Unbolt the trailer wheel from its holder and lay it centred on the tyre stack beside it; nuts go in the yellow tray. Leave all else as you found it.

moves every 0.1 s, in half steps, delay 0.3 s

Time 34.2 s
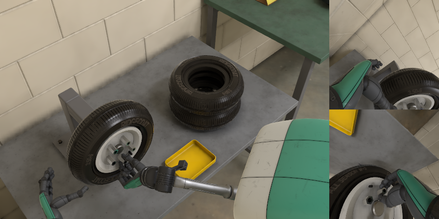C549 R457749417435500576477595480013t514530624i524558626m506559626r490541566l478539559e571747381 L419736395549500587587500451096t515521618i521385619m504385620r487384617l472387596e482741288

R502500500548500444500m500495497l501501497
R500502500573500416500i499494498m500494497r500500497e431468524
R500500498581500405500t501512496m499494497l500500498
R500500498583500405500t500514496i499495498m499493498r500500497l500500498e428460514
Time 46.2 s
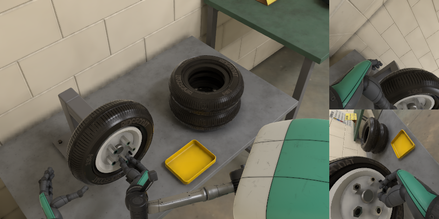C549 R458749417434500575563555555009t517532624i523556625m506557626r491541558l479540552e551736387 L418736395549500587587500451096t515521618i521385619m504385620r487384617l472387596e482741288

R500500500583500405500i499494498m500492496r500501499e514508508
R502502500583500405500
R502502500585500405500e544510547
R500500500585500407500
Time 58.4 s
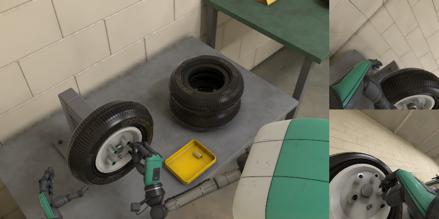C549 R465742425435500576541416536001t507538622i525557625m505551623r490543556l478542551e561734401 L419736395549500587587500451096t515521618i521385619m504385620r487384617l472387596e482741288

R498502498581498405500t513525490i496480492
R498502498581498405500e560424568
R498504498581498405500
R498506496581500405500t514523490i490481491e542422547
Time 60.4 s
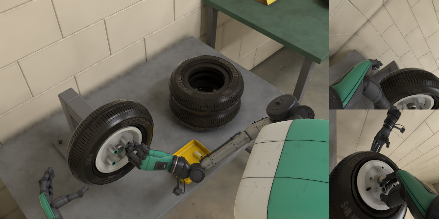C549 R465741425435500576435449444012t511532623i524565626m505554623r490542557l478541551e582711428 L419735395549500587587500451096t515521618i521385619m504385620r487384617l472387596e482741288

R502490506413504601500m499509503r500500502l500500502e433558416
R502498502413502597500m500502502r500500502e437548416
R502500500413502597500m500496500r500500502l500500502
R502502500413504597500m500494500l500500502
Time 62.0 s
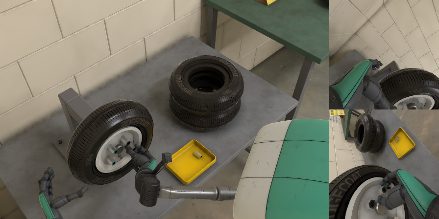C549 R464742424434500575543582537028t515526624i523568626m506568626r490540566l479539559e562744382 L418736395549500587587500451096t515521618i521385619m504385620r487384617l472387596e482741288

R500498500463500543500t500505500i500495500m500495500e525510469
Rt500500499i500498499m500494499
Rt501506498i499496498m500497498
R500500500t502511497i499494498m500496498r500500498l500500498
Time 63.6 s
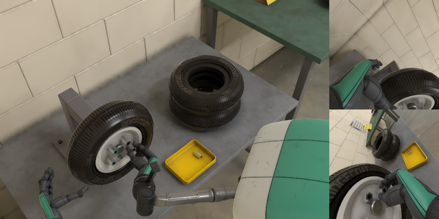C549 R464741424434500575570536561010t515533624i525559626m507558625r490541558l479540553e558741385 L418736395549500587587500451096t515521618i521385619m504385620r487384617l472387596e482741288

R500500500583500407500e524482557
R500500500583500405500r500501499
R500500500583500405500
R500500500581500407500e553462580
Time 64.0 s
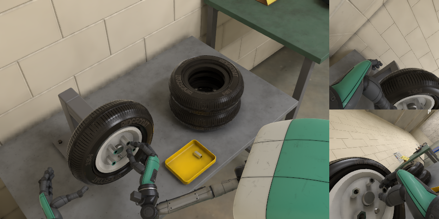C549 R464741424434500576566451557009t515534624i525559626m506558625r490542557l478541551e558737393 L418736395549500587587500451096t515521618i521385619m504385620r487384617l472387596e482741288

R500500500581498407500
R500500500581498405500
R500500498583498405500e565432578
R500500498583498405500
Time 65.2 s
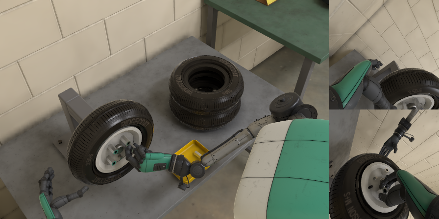C549 R465741424435500576425482436010t515533624i524558626m505558625r490543556l478542551e586708430 L419736395549500587587500451096t515521618i521385619m504385620r487384617l472387596e482741288

R498500500436500572500t500493500i500508500m500508500r500499502l500499501e473556469
R500498500423500589500t500492500i499508500m501510500r500499504l500499503
R500494500419502597500t500495500m501509500r500497505l500499503e444576444
R502498498417502599500t500499500m501503500r500499506l501499505
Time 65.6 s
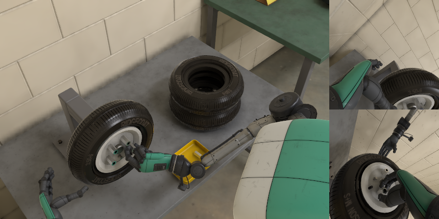C549 R464742424435500576427471438015t515531625i525561626m505561625r490543556l478542551e585709430 L418736395549500587587500451096t515521618i521385619m504385620r487384617l472387596e482741288

R500494500417502601500m500501500l500500503e431570422
R500490502415502599500r500501503l500500503
R502496500415502597500r500500502
R502500500415504597500r500500502l500500502e441540414
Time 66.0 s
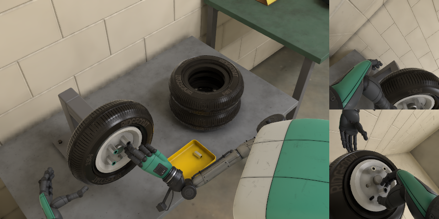C549 R464743423434501575467409473029t515524625i524569626m507567625r490540561l478540555e575724419 L418736395549500587587499451096t515521618i521385619m504385620r487384617l472387596e482741288

R502500500415504597500
R502498498415504597500l501500501e456520431
R502500500415502595500l501499501
R502498500415502595500
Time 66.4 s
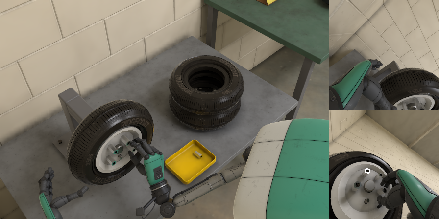C549 R464742424434501575533410530030t515524625i524569626m506569625r490540565l478540558e563734403 L418736395549500587587500451096t515521618i521385619m504385620r487384617l472387596e482741288

R502498500415502595500e493516456
R502498500415502595500
R502498500417502595500e513518468
R500500500417502593500
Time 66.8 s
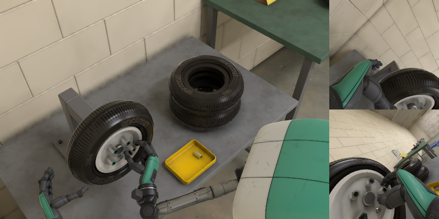C549 R464742424434500575573479565030t515524625i524569626m506569625r490540566l479539559e557739390 L418736395549500587587499451096t515521618i521385619m504385620r487384617l472387596e482741288

R500498500417502593500t500504500i500495500m500497500e531524467
R502498500417500593500t500506500i500494500m500495500
R502498500417500595500t500506500i500493500e547528462
R502498500417500595500t500505500i500493500m500495500
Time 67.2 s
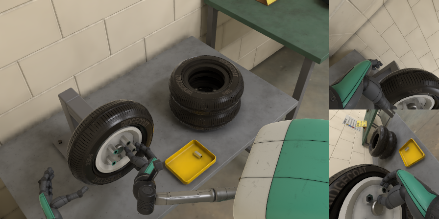C549 R464742424434500575559563551029t515525625i524569626m506569625r490540566l479539559e559742383 L418736395549500587587500451096t515521618i521385619m504385620r487384617l472387596e482741288

R500498500427500586500t500505499i500493499m500495500
R502498502456500553500t501500499i500493499m500495500
Ri500498499m500495500
R500500500498498502500t500501500m500499500
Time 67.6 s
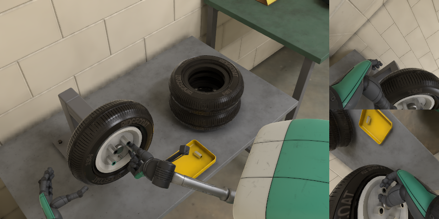C549 R464741424435500576500600499017t514531625i524562626m506564625r490540566l479539559e568748374 L418736395549500587587500451096t515521618i521385619m504385620r487384617l472387596e482741288

Rt500507499i499497499m500498499r500500499l500500499
Rt501511497i499494498m500496497r500500497l500500497
R500500498508500492500t501509498m500496498l501500497e496496512
R498500498537500459500t501509498m500495498r500500497
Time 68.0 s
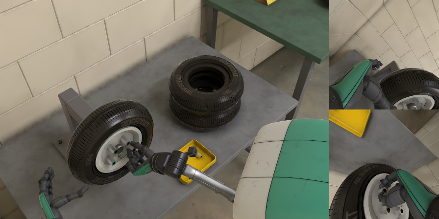C549 R465741424435500576476595480013t515531624i524558625m506560626r490540566l479539559e572749370 L418736395549500587587500451096t515521618i521385619m504385620r487384617l472387596e482741288

R500502498566500426500r500500497l501501498
R500500498579500407500t500511496l500500498e451476546
R500500498583500405500t500513496i498494498r500500497l500500498
R500500498583500403500t499514495m499495498r500500497l500500498
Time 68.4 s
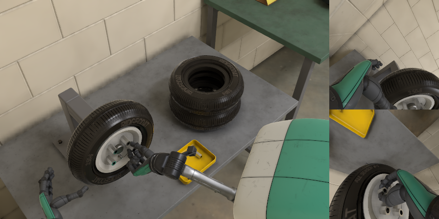C549 R465741424435500576487598489010t516533624i524557625m506560625r490540563l479539557e570749373 L419736395549500587587500451096t515521618i521385619m504385620r487384617l472387596e482741288

R500502498583500403500i498493498l500501498e461472537
R500502498583502405500r500501498l500501498
R500502500585500405500r500501498l500501498e477476537
R500502498583500403500
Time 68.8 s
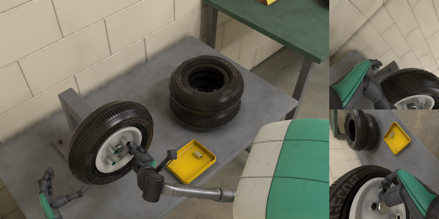C549 R465741424434500575547578542010t516533624i524557625m506559625r490540559l479540554e561744381 L418736395549500587587499451096t515521618i521385619m504385620r487384617l472387596e482741288

R502502500583500403500e497482540
R502502500585500405500t498512496r499501499l500501499
R502502500585500405500e520484555
R502502500585500405500
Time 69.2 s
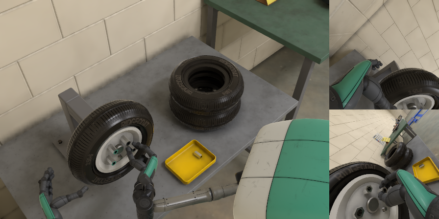C549 R464741424434500575575500566009t516534624i524558625m506559625r490541557l478541551e557739388 L418736395549500587587499451096t515521618i521385619m504385620r487384617l472387596e482741288

R502500500583500405500e542474573
R502500500583500405500
R502502500585500405500e557454584
R502502500585498405500
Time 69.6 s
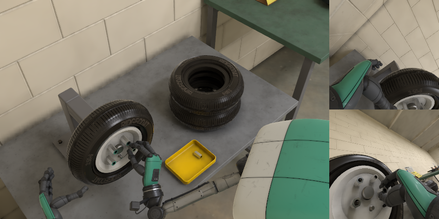C549 R464741424434500576548423542009t515534624i524557625m506559625r490542556l478542551e560736399 L418736395549500587587499451096t515521618i521385619m504385620r487384617l472387596e482741288

R502500500585498405500e565432582
R502500500585498403500
R502500500583500403500e558420564
R502500500581500405500
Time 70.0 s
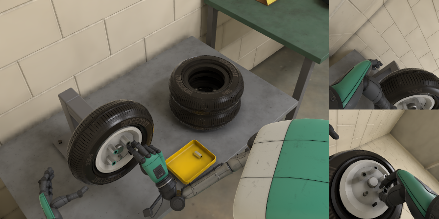C549 R464741424435500576486402488009t515534624i524557625m506559625r490542556l478542551e571727415 L418736395549500587587500451096t515521618i521385619m504385620r487384617l472387596e482741288

R502500500575498414500t500510497i499495498m500496498r500501500
R502500498550496442500t500503499i500498499m500499499
R502500498523496473500t500499500i500501500m500501500r500499500
R502500498508498492500t500499500i500502500m500501500r500499500
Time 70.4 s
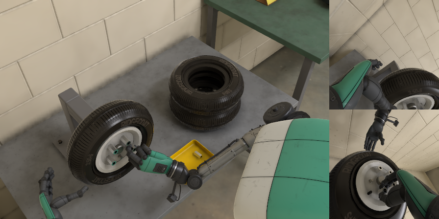C549 R464742424436501577433452444009t515534624i524557625m505559625r490542556l478542551e583713427 L418736395549500587587500451096t515521618i521385619m504385620r487384617l472387596e482741288

R500498498498498502500t500499500i500502500m500502500
R500498500471500531500t500498500i500503500m500502500e490520492
R500498500442500564500t500494500i500507500m500506500r500500501l500499501
R500500500425500586500t500493500i500510500m500507500r500499504l501497503e463568461
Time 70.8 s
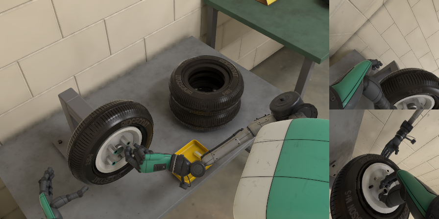C549 R465742424435500576425485435012t515532624i524558625m505561625r490541556l478542551e586707430 L418736395549500587587499451096t515521618i521385619m504385620r487384617l472387596e482741288

R500498498419500595500t500495500l500499504
R500498498419502597500m501502500r500499507l500499503e438576434
R500496498417502597500m501502501l501499505
R500494500417502597500r500500504l501499504e431562418
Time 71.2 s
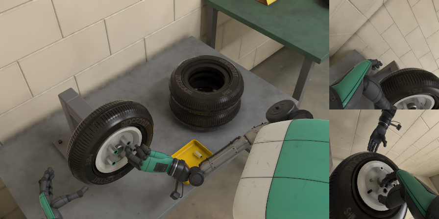C549 R465742424435501576439440448024t515527624i524565625m505566625r490541558l478540552e582715426 L418736395549500587587500451096t515521618i521385619m504385620r487384617l472387596e482741288

R502498498415502597500m500503501r500500502l501500504
R502498500415504597500m500501500r500500502l500500502e437544414
R500500500415502595500r500500501
R500500498417502595500e454524427
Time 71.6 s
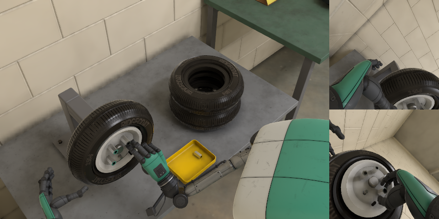C549 R464741424434501575496400497029t514524624i524569625m507569625r490540564l479539557e570729412 L418736395549500587587500451096t515521618i521385619m504385620r487384617l472387596e482741288

R502500498415502595500
R502500500415502595500e476514447
R500500500415502595500
R500498500415502593500e499516462
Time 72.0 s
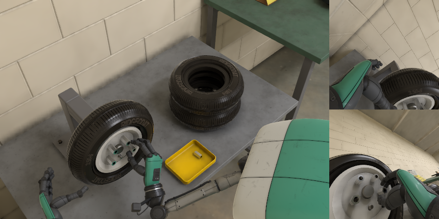C549 R464741424434500575556433549030t514524624i524569625m507569625r490540566l479539559e560736397 L418736395549500587587499451096t515521618i521385619m504385620r487384617l472387596e482741288

R500500498415500593500
R502498500417500595500e523522467
R502498500417502595500t501501500i500499500m500498500
R500498500417500593500t501504500i500496500m500495500e537526465
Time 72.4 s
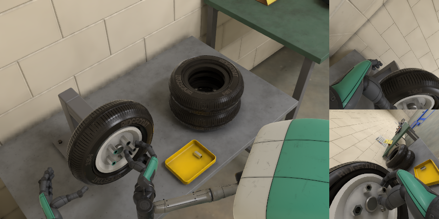C549 R465742424434500575574517565030t514524624i524569625m507569625r490540566l479539559e557740387 L418736395549500587587500451096t515521618i521385619m504385620r487384617l472387596e482741288

R500500500417500593500m500495500
R500498500417500595500t500504500i500496500m500495500e549526460
R502496500421500593500t500503500i500496500m500495500
R502496500446500564500t500503500i500496500m500495500
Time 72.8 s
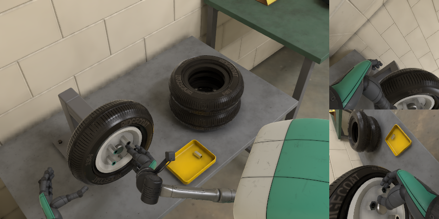C549 R465742424435500576537587532027t515526624i524568625m507567625r490540566l479539559e563745379 L418736395549500587587500451096t515521618i521385619m504385620r487384617l472387596e482741288

R502498500477498529500t500503500i500495500m500494500
R498500500496498506500t500504500i500495500m500494499
Ri500497500m500499499
R500500500504500496500t500501500i499499500m499498499
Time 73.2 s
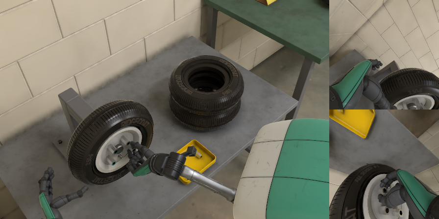C549 R465741424435500576479596482017t515530624i524563625m507561626r490540566l479539559e571749371 L418736395549500587587500451096t515521618i521385619m504385620r487384617l472387596e482741288

R500500500527500469500t500507498i499498499m499496498r500500499l500500499
R500500500558498434500t501512496i499495498m499493497r500500497l501500497e465484539
R500500500577500411500t501510497m500495498
R502500500583500405500t500511497i499494498r500500497l501501497e452474550
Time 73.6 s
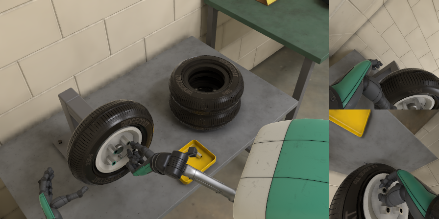C549 R465741424435500576477595480013t515531625i524560626m507559625r490540566l479539559e572749370 L418736395549500587587500451096t515521618i521385619m504385620r487384617l472387596e482741288

R502500498583502405500t500512496i499494498m500495498r500500497l501501497
R502500500583500407500i499493498e459472539
R502498500581500407500r500500497l500500498
R502498500581500407500t500513496i498492497m500494498l500500498e475476535
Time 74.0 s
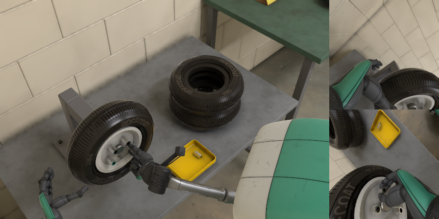C549 R465741424434500575530592526010t516533624i524560625m506557625r490540563l479539556e564745379 L418736395549500587587499451096t515521618i521385619m504385620r487384617l472387596e482741288

R500498498581502407500r500501497l500500498
R500498500583500407500e493480540
R500498498583500407500
R500498500583500407500r500501499l500501499e518482553
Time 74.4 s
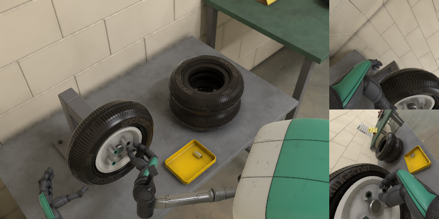C549 R465741424434500575572528563010t515533624i524559625m506557625r490540559l479540553e558740386 L418736395549500587587499451096t515521618i521385619m504385620r487384617l472387596e482741288

R500500498581500407500
R500500498581500407500e540476571
R500500498581500407500i499493498r499501499l500501499
R500500498581498405500e557456582
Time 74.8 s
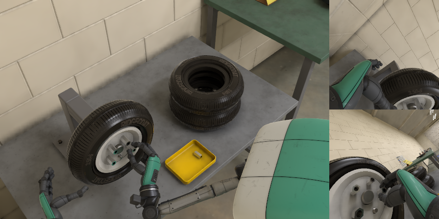C549 R465741424435500576562443554010t515533624i523559625m506557625r490541557l479540552e558737395 L418736395549500587587499451096t515521618i521385619m504385620r487384617l472387596e482741288

R500500498581498405500
R500502498583498405500e563436582
R500502498583498405500
R500502500583500405500e558424566
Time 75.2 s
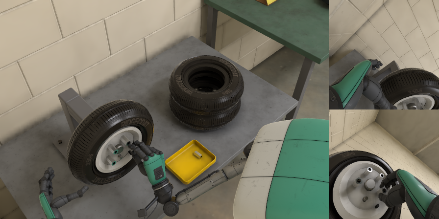C549 R465741424435500576507400506010t515533624i523559625m506557625r490542556l478541551e568731410 L418736395549500587587500451096t515521618i521385619m504385620r487384617l472387596e482741288

R500502500581500407500
R500504500577498409500t501512497m500494498r500501499e539426543
R500502498556498434500t501505499i500497499m500497499
R500502498529498465500t501500500i500501500m500501500r500499500
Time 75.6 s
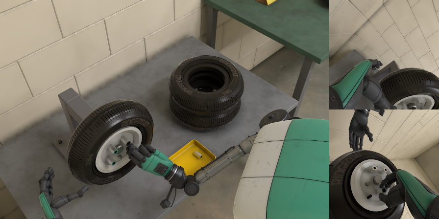C549 R465741424435500576445430454010t514533624i523559625m506557626r490542556l478542551e580717425 L419736395549500587587500451096t515521618i521385619m504385620r487384617l472387596e482741288

R500502500510498488500t500499500r500499500
R500502500t500499500i500502500m500502500
R500500500479500523500t500498500i500503500m500502500
R498500502450502556500t501497499i500504500m500504499e483546477
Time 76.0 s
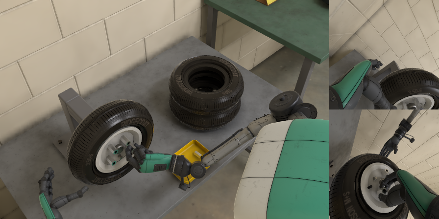C549 R465741423435500576425484436012t514532624i524559625m506557626r490542556l478542551e585706431 L418736394549500587587500451096t515521618i521385619m504385620r487384617l472387596e482741288

R498500502429502582500t501493500i500507500m500511499r500500503l501498502
R498496500421500595500t501495500i500506500m500511499r500499504l500498505e450576452
R500496498417500599500m500506500r500499507l500499504
R500494498417502599500m500500501l500499506e434576428
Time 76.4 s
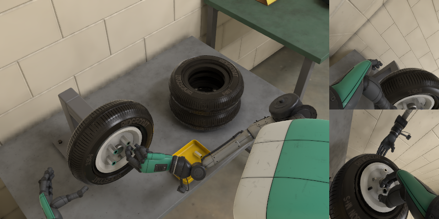C549 R465742423435501576429465439018t514529624i524563625m506562626r490542556l478542551e585710429 L418736395549500587587500451096t515521618i521385619m504385620r487384617l472387596e482741288

R502492500415502601500m500500501r500500504
R502492500415502599500m500502501l501500504e433556414
R502498500415502599500r500500502e435548412
R500498500417504597500
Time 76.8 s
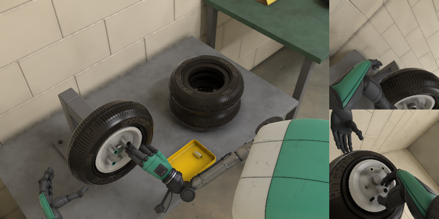C549 R465742423434501575473406478028t515525624i524568625m506568625r490540563l478539556e574725418 L418736395549500587587499451096t515521618i521385619m504385620r487384617l472387596e482741288

R502500498415504597500e451530422
R504498498415504597500m500499500r500500501
R504498500415504597500e474516443
R504500500415502597500
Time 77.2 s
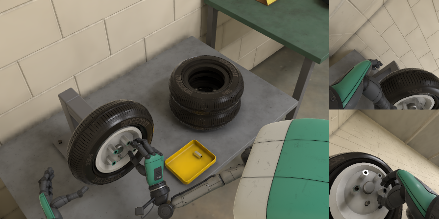C549 R464741424433500575538414535030t515524624i524569625m506569626r490540565l479539560e562735401 L418736395549500587587499451096t515521618i521385619m504385620r487384617l472387596e482741288

R502498500415502595500e497516460
R502500500415502595500
R500498500417502595500e517520467
R502500500417502593500
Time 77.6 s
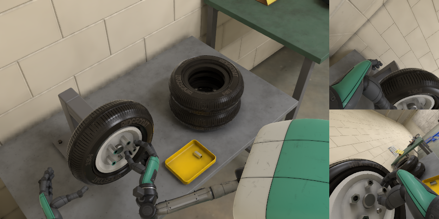C549 R465741424434500575574487566029t515524624i524569625m506569626r490540566l479539560e557739390 L418736395549500587587500451096t515521618i521385619m504385620r487384617l472387596e482741288

R502498500417500593500t500505500i500495500m500494500e535526467
R502498500417500593500
R500498500419500595500i500495500m500494499e549526460
R500498500419500595500t500504500i500495500m500494499
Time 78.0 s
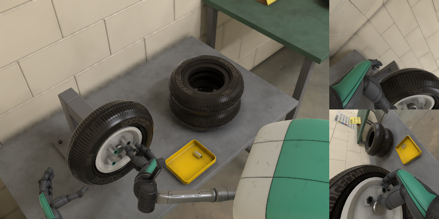C549 R465741424435500576554570547029t515524624i524569625m506569626r490540566l479539560e560743382 L418736395549500587587500451096t515521618i521385619m504385620r487384617l472387596e482741288

R502498502436500574500t500504500i500495500m500494500
R502498502467500539500t500504500i500495500
R500498500t500504500i500495500m500501500
R500498500500498500500t500501500i500499500m500497499
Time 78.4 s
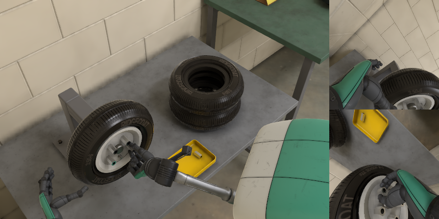C549 R465741424435500576493600494017t515530624i524563625m506561625r490540566l479539560e569748373 L418736395549500587587500451096t515521618i521385619m504385620r487384617l472387596e482741288

Rt500505498i499497498m499494497r500500499l500500499
R500500500t501509497i499495498m499491497r500500497l500500497
Ri499495498
R500500498519500479500r500500497l501500497
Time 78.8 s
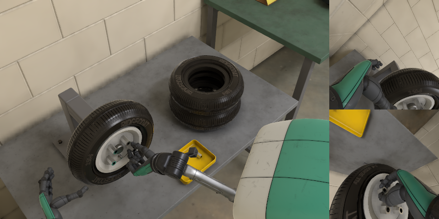C549 R465741424435500576476595480013t515533625i524559626m507561626r490540566l479539560e572749370 L418736395549500587587500451096t515521618i521385619m504385620r487384617l472387596e482741288

R500500498548500444500r500500497l501501498e469488535
R500500498573500418500t500509497l501501498
R500500500581500407500t498511496i499495498r500500497l500500498
R500500498583500405500t498513496l500500498e453472542
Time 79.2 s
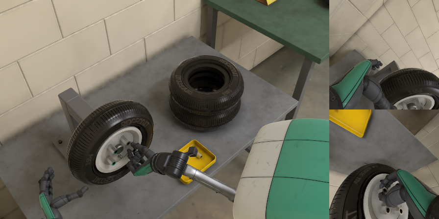C549 R465741424435500576481597483010t516533624i524558625m506559626r490540563l479539557e572749371 L418736395549500587587500451096t515521618i521385619m504385620r487384617l472387596e482741288

R500500498583500403500m500493497r500501497l500500498
R500500500585500403500r500501497l500501498e463472539
R500500498583500405500t497513496l500501498
R500500498583500405500r500501498e481476537
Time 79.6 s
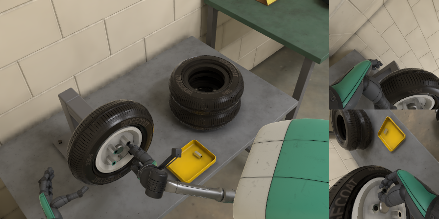C549 R465741424434500575539585534010t517533624i524558625m506558626r490540560l479540554e563745380 L418736395549500587587500451096t515521618i521385619m504385620r487384617l472387596e482741288

R500500500583502405500
R502500500585500405500
R502502500583500407500t497512496m500492496r499502499l500501499e514484550
R500500500583500407500
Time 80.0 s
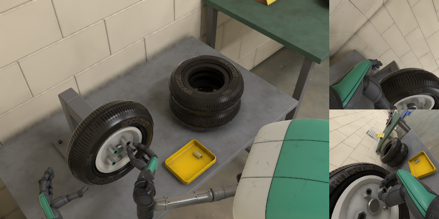C549 R465741423434501575575513565009t517534624i524558625m506559626r490541557l478541552e557740387 L418736395549500587587499451096t515521618i521385619m504385620r487384617l472387596e482741288

R502500500583500407500e534476569
R502500500583500405500
R502500500583500405500e555460582
R502500500583498405500
